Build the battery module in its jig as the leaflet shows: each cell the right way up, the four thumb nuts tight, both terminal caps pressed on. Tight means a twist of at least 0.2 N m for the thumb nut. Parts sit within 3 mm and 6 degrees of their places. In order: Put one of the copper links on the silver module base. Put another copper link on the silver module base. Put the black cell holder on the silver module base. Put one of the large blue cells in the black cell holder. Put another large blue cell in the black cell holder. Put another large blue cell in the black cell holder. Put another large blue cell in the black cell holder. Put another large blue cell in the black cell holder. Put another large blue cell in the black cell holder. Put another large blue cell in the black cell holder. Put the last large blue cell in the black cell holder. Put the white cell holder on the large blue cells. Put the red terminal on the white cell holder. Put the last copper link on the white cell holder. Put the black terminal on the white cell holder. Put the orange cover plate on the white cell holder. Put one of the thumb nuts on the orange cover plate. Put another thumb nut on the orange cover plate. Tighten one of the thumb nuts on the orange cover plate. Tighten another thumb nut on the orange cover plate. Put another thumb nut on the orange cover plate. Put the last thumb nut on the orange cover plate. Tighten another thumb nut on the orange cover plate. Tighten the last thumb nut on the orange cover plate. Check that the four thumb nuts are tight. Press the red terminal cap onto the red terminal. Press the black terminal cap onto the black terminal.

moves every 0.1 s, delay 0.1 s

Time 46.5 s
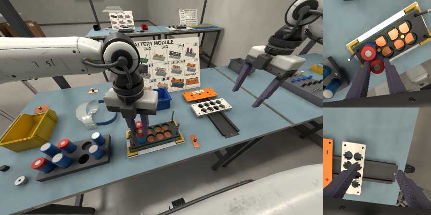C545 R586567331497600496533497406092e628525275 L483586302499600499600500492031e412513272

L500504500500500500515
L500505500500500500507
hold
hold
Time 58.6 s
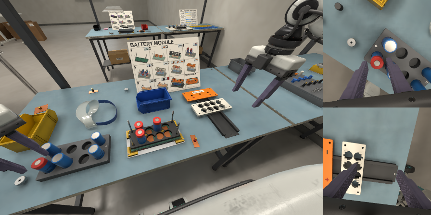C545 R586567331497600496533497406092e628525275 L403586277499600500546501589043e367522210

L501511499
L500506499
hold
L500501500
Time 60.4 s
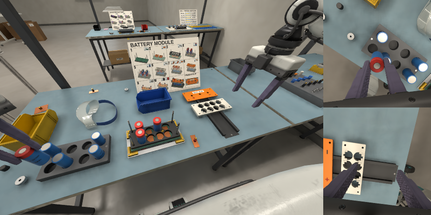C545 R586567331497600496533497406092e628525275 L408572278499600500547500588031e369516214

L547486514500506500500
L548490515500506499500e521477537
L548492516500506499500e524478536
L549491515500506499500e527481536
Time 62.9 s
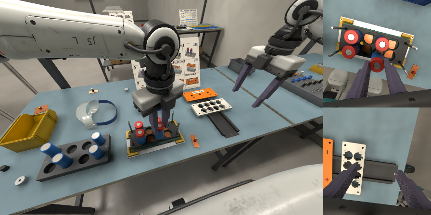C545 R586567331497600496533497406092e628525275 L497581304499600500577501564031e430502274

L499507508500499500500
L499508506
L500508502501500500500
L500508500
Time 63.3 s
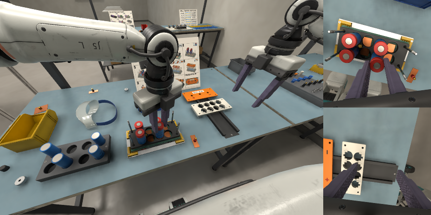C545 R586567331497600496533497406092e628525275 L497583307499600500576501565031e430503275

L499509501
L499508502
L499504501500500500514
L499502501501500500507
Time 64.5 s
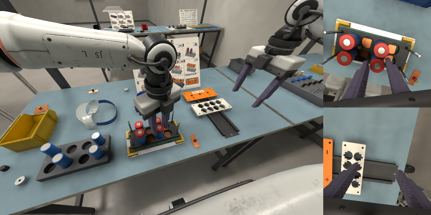C545 R586567331497600496533497406092e628525275 L497585307499600501576500565038e430504275

L490460499499498500500
L476469498500495500500
L461485497500492500505e467490484
L452500496499491500500e461496483
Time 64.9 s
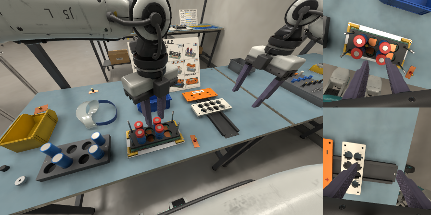C545 R586567331496600496533497406092e628525275 L493572306499600501575500567038e424498271

L450508496499491500503
L450511497500491500500
L449511498500490501500
L449510497499490501500
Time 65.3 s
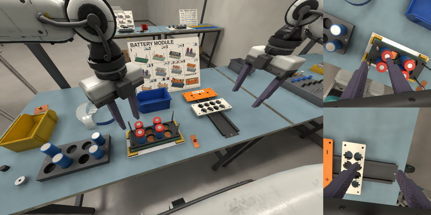C545 R586567331496600496533497406092e628525275 L472572304500600501565500576043e406499263

L451510494499491500500e467507475
L452512494500491501503
L455512496500491501500
L468514498500494500500
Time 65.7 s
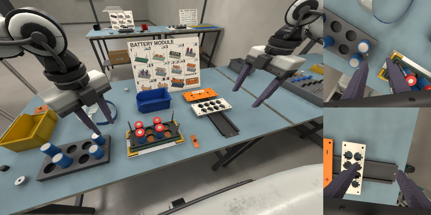C545 R586567331496600496533497406092e628525275 L449577302500600500553500585042e391503251

L482514498500497500500
L493508499500498501500
L498503500500499501497
hold
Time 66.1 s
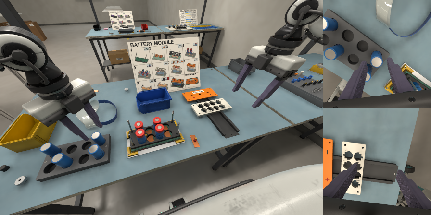C545 R586567331496600496533497406092e628525275 L437582301500600500546500589046e385507246

hold
L500499500500500500507
hold
hold
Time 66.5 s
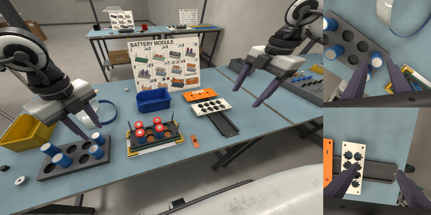C545 R586567331497600496533497406092e628525275 L436583301499600500545500589043e385507247

hold
hold
L502508499499500500500
L503516498499501500500
L502518498
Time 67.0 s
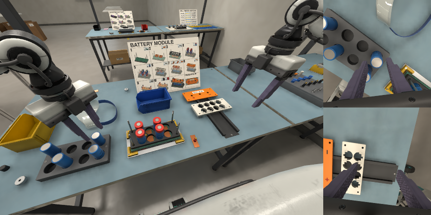C545 R586567331497600496533497406092e628525275 L437584301499600500545500589043e385507247

L501517499
L500513500
L500508500
L500503500
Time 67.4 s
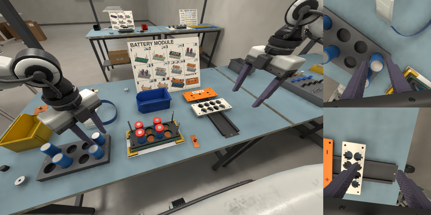C545 R586567331497600496533497406092e628525275 L437591300499600500546501589043e385510249

L500501500
L500500500500500500478
hold
hold
hold
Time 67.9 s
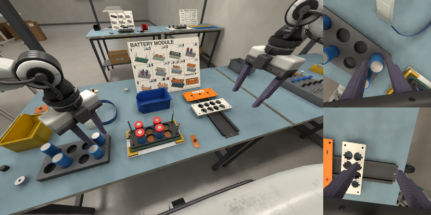C545 R586567331497600496533497406092e628525275 L437592300499600499546501589043e384511249

hold
hold
L500498500
L500489501e502492498
L501476502
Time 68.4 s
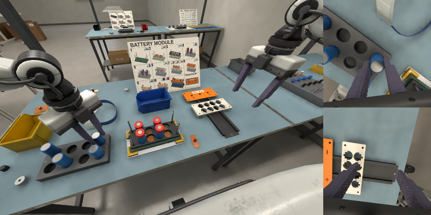C545 R586567331497600496533497406092e628525275 L437592300499600499546501589031e384511249

L504463502500498500500
L509454504500496500500
L520455506500492500500
L531460509500487500500e527475514
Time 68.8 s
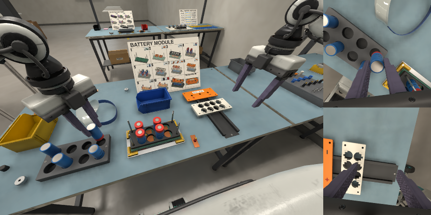C545 R586567331497600496533497406092e628525275 L439577301499600499543501590031e387504248

L538466513500485501500e535474518
L542470516500484500500e538478520
L543474517501483500500e539482518
L542476517501482500500e541485516
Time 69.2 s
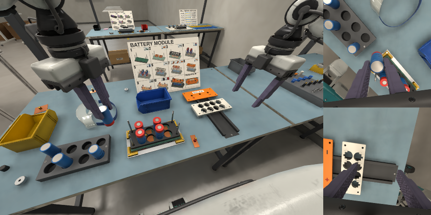C545 R586567331497600496533497406092e628525275 L452563305499600499526502597031e401494256

L543483516501482500500e542489516
L543493516501482499500e541494516
L536514514501485499500e532502515
L527534510500489500500e521510515
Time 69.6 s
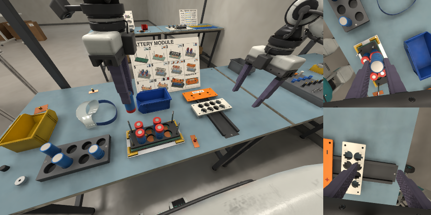C545 R586567331497600496533497406092e628525275 L471554311499600499498501600031e420489263

L517546507500493500500e510516514
L509547504501496499500e503517512
L503538502e499514508
L501526500e499510506
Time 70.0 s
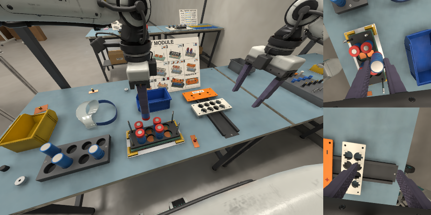C545 R586567331497600496533497406092e628525275 L482572315499600499482501598031e427495269

L500514499e499505503
hold
hold
hold
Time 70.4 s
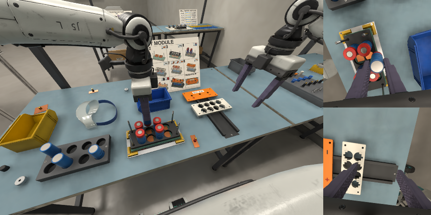C545 R586567331497600496533497406092e628525275 L482579315500600499482501598031e426497271

L501501494
L503502489
L504503488
L504504489
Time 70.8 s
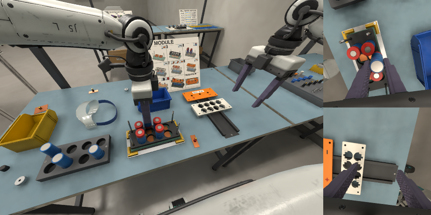C545 R586567331497600496533497406092e628525275 L483580312500600500482500598031e426497270

L502508493
L501512498
L500513500
L500511500
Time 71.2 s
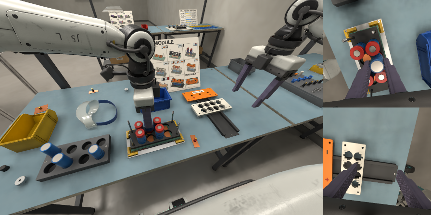C545 R586567331497600496533497406092e628525275 L484584309500600499482501598031e425497270

L501508500
L501506500500500500514
L500503500500500500507
L500502500
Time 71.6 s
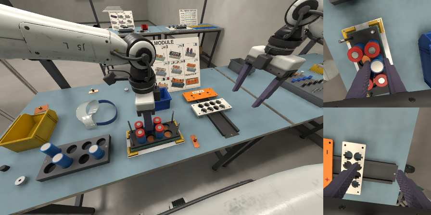C545 R586567331497600496533497406092e628525275 L484587310499600499482501598031e426499272

hold
L500499499
L500490499
L500479500
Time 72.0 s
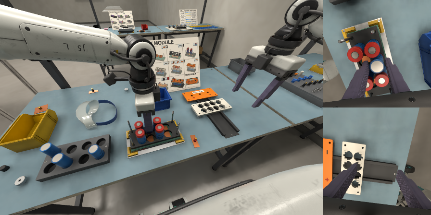C545 R586567331497600496533497406092e628525275 L484587309499600499482501598038e426499271

L497465499
L490458495500501500500
L476471487500503500500e478484482
L462490479500504500505e465490478
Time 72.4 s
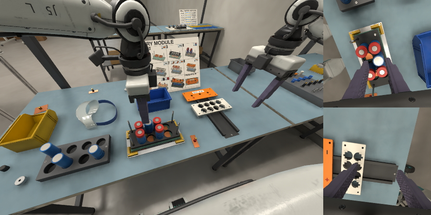C545 R586567331496600496533497406092e628525275 L481572308500600500484500599038e423494268

L455504476499503500500e457498477
L453511475499503501503
L453513474499504501500
L453513474499504500505
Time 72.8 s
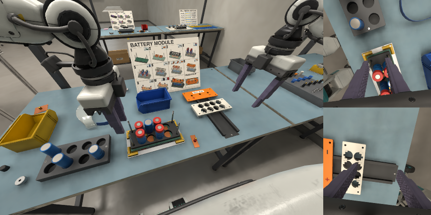C545 R586567331496600496533497406092e628525275 L461574297499600500489500599038e405492257

L454513475499504500500
L458513478499504501500e468511470
L471514485
L484514491499501501500
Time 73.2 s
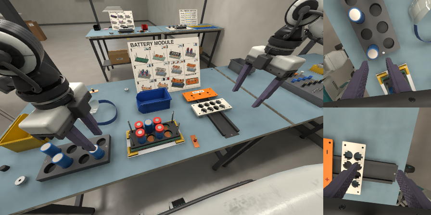C545 R586567331496600496533497406092e628525275 L444579288500600500495500600041e388497244

L493510496
hold
hold
hold
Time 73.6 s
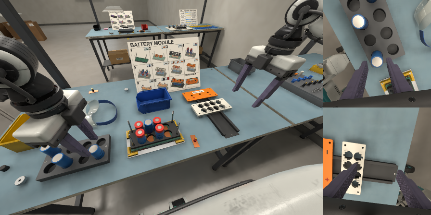C545 R586567331496600496533497406092e628525275 L440583286499600499496501600043e384500241

hold
hold
L501508500501500500500
L501515499
L500514499
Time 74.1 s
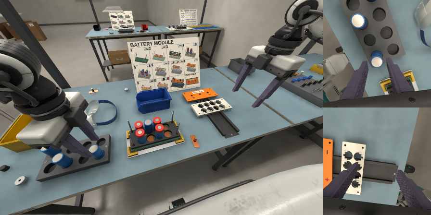C545 R586567331497600496533497406092e628525275 L440585286499600499495501600043e384500241

L500508499
L500503500
L500501500
hold
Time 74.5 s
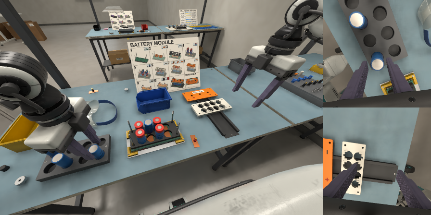C545 R586567331497600496533497406092e628525275 L440588286499600500495500600043e384502242

L500500500500500500478
hold
hold
hold
hold
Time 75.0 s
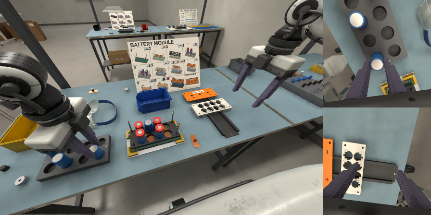C545 R586567331497600496533497406092e628525275 L440588286499600500495500600031e384502242

hold
L500498499
L501490499
L502480500
L501466500e503486491
L501455501e504482489
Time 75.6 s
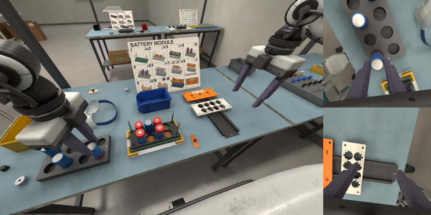C545 R586567331497600496533497406092e628525275 L440584286499600500495500600031e384500241

L504451503e507481493
L509453504e512481498
L520460506e519481506
L531468507e525481514
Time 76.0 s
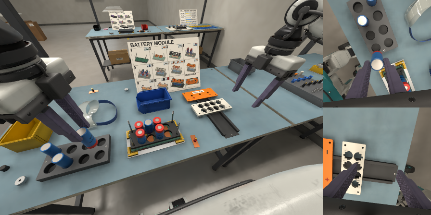C545 R586567331497600496533497406092e628525275 L443561287499600500495500600031e388492238

L540480509e531482520
L547490510e535485524
L549494511e538489524
L549495511e539491522
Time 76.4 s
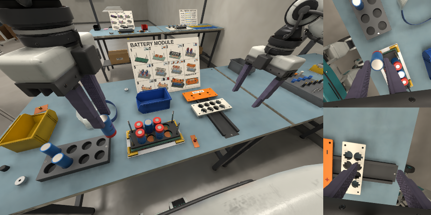C545 R586567331497600496533497406092e628525275 L462554291499600499495501600031e401484247

L548498511e539494520
L546503509e537497519
L535520507e527504518
L523537505e516510516
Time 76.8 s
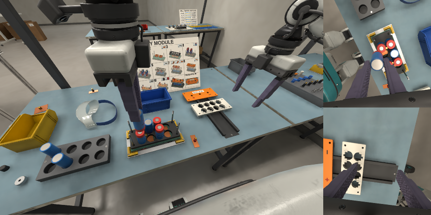C545 R586567331497600496533497406092e628526275 L482554295499600499496501600031e419482256

L512545504e508514515
L505545502e503514513
L501537500e500511509
L499525499
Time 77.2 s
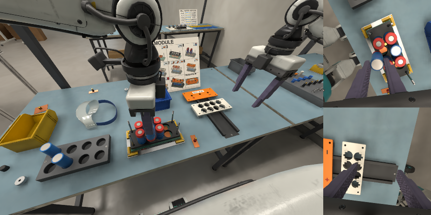C545 R586567331497600496533497406092e628525275 L487571296499600499495501600031e425487263

L499512499
hold
hold
hold
L500498505
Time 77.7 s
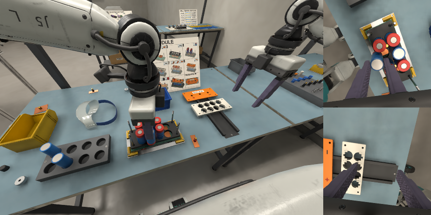C545 R586567331497600496533497406092e628525275 L487578296499600500496500600031e425489265

L499497510
L499498512
L499500511
L499503506500500500500
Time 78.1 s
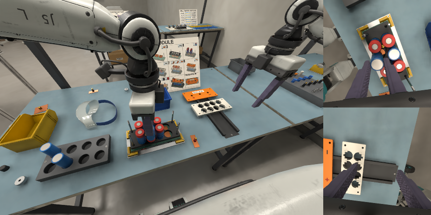C545 R586567331497600496533497406092e628525275 L487578299499600499495501600031e425490266

L499505502
L500505500
L500505499
L500505499
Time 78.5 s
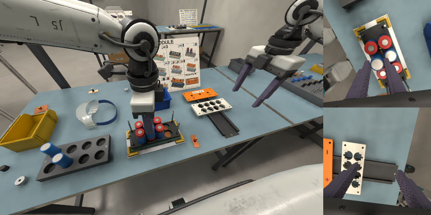C545 R586567331497600496533497406092e628525275 L486579301499600499495501600031e426491267

L500504500
hold
L500501499500500499514
L500500499500500499507
